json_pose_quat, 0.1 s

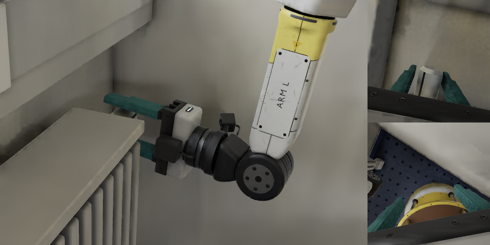R 433 -22 699, 0 0 -100, 0 -100 0, 110. L 681 348 577, 80 60 7, 5 5 -100, 56. Camera -34 645 937, 78 -47 -42, -49 -87 7
{"right": {"position": [0.433, -0.022, 0.699], "rotation": [0.001, 1.000, 0.000, -0.001], "gripper": 0.110}, "left": {"position": [0.681, 0.348, 0.577], "rotation": [0.655, -0.610, 0.307, -0.324], "gripper": 0.056}}

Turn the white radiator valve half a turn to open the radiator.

{"left": {"position": [0.681, 0.349, 0.577], "rotation": [0.655, -0.611, 0.307, -0.322], "gripper": 0.062}}
